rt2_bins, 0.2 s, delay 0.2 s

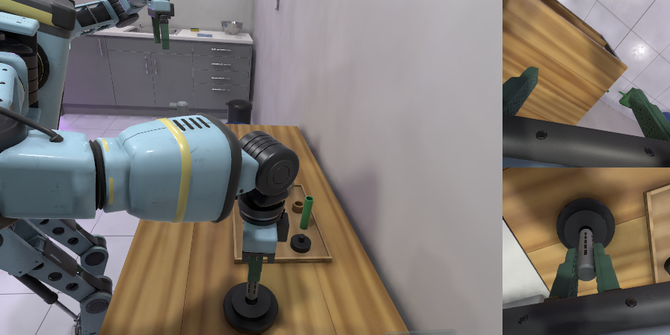R 366 -586 110, 0 0 -100, 46 89 1, 19. L 397 172 357, 0 0 -100, 0 100 0, 110. Base. Camera 174 -893 518, 42 76 -50, 89 -45 7

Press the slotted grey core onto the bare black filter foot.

0 127 128 125 128 128 128 254 128 128 128 128 128 128 0 128 128 128
